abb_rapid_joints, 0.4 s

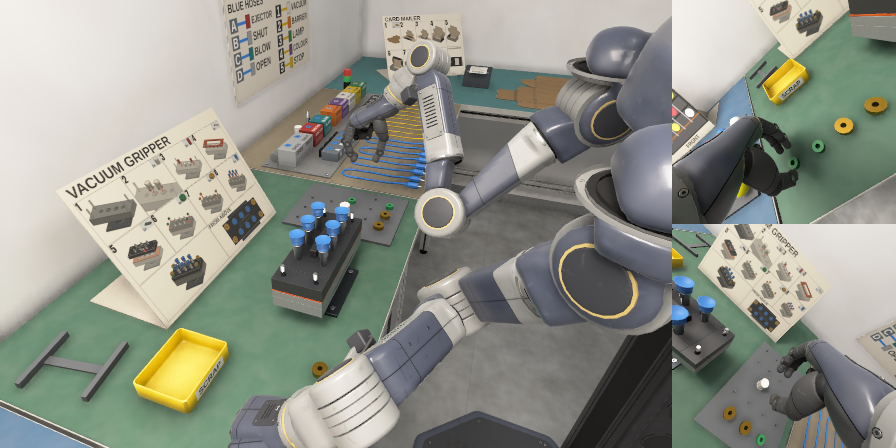R joints -21 50 44 111 -14 -115 -43, 490 -248 993, 1 0 -100, 98 21 1, 32, tips 15 23 124, 24 70 125, 7 70 126, -10 40 66, -21 39 60. L joints -37 39 96 117 -5 -95 -68, 397 340 837, 0 0 -100, -100 0 0, 32, tips 15 -23 124, 24 -70 125, 6 -70 125, -10 -40 66, -21 -39 60. Torso joints 554. Base. Camera 210 572 1411, 32 -75 -57, -92 -40 0
T_ROB_R: MoveAbsJ [-21.1,50.0,44.5,110.6,-14.5,-115.2,-43.5], vmax, fine, tool0;
T_ROB_R: g_MoveTo 32.4;
T_ROB_R: Set_thumb [15.3,22.9,124.3];
T_ROB_R: Set_index [23.7,70.3,125.0];
T_ROB_R: Set_middle [6.8,70.4,125.6];
T_ROB_R: Set_ring [-10.0,40.0,65.9];
T_ROB_R: Set_little [-21.2,38.9,59.9];
T_ROB_L: MoveAbsJ [-37.4,38.9,96.1,117.0,-5.1,-94.7,-67.7], vmax, fine, tool0;
T_ROB_L: g_MoveTo 32.0;
T_ROB_L: Set_thumb [15.3,-23.2,124.5];
T_ROB_L: Set_index [23.6,-70.4,125.2];
T_ROB_L: Set_middle [6.3,-70.1,125.2];
T_ROB_L: Set_ring [-9.9,-40.5,65.9];
T_ROB_L: Set_little [-21.0,-38.9,59.7];
Set_torso [554.4];
Set_base [0.0,0.0,0.0];

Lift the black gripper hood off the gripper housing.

T_ROB_R: MoveAbsJ [-20.9,50.2,44.5,109.1,-13.7,-114.7,-44.1], vmax, fine, tool0;
T_ROB_R: g_MoveTo 32.3;
T_ROB_R: Set_thumb [14.6,23.7,124.3];
T_ROB_R: Set_middle [6.8,70.5,125.6];
T_ROB_R: Set_ring [-10.0,40.1,65.5];
T_ROB_R: Set_little [-21.1,38.8,59.9];
T_ROB_L: MoveAbsJ [-35.3,40.2,92.1,117.8,-6.7,-98.7,-68.8], vmax, fine, tool0;
T_ROB_L: g_MoveTo 33.9;
T_ROB_L: Set_thumb [15.4,-22.9,124.5];
T_ROB_L: Set_index [23.6,-71.5,125.2];
T_ROB_L: Set_middle [6.3,-72.0,125.2];
T_ROB_L: Set_ring [-9.9,-40.5,66.1];
T_ROB_L: Set_little [-20.7,-38.9,59.7];
Set_torso [555.6];
Set_base [-0.1,-0.1,0.0];
